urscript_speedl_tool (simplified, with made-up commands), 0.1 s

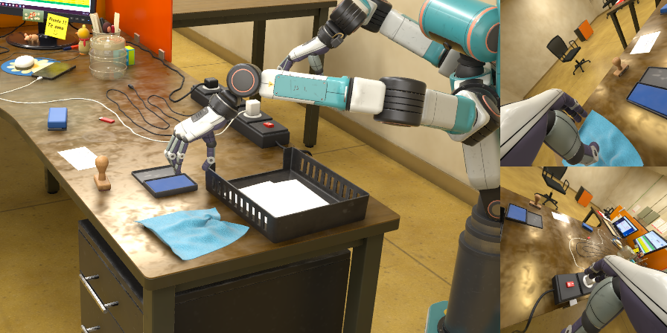R 168 687 2068, 0 100 0, -96 0 26, 93, tips 15 -10 122, 21 103 119, 4 105 123, -13 105 119, -28 101 98. L -87 728 1622, -1 100 -3, 98 1 20, 47, tips 15 -16 122, 21 -78 123, 4 -78 123, -12 -79 120, -28 -81 107. Camera 858, 2 41 91, 100 -5 0

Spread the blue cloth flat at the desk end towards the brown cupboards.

right: speedl(in_tool([0.001, -0.001, 0.000, 0.00, 0.00, 0.00]), a=5)
right: rq_move(0)
right: set_thumb([0.000, 0.000, 0.000])
right: set_index([0.000, 0.000, 0.000])
right: set_middle([0.000, 0.000, 0.000])
right: set_ring([0.000, 0.000, 0.000])
right: set_little([0.000, 0.000, 0.000])
left: speedl(in_tool([-0.004, 0.038, 0.043, -0.06, -0.05, 0.70]), a=5)
left: rq_move(143)
left: set_thumb([0.001, -0.011, 0.000])
left: set_index([0.000, 0.037, -0.001])
left: set_middle([0.000, 0.025, 0.000])
left: set_ring([0.000, 0.024, 0.000])
left: set_little([0.000, 0.000, 0.000])
